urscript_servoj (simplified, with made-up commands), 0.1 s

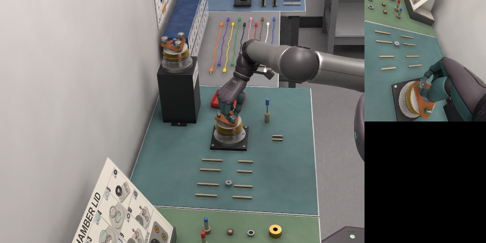R joints -31 66 -71 100 102 87 -121, 552 -24 125, 0 0 -100, 62 79 0, 7, tips 11 31 125, 17 61 125, 7 45 69, -10 42 62, -21 41 56. Torso joints 753. Base. Camera 308 1378 1180, 23 -77 -60, -97 -23 -8
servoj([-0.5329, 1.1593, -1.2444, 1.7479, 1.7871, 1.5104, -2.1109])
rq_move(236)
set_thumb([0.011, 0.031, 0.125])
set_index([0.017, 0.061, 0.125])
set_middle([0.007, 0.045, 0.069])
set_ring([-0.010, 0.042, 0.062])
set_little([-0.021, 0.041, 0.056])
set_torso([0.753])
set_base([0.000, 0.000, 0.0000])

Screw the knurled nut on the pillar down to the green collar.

servoj([-0.5342, 1.1586, -1.2454, 1.7493, 1.7866, 1.5104, -2.1103])
rq_move(254)
set_thumb([0.016, 0.032, 0.125])
set_index([0.015, 0.062, 0.125])
set_middle([0.007, 0.045, 0.068])
